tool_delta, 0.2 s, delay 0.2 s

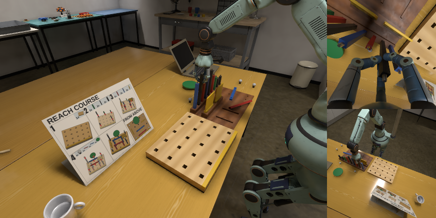R 215 454 923, 0 100 0, -60 0 -80, 8, tips 0 -8 144, 13 5 146, -13 5 146. Base. Camera 1373, -1 58 81, 100 1 0

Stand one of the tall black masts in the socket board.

R500500403500500500492t500508496i482495490m519495490 B500500500
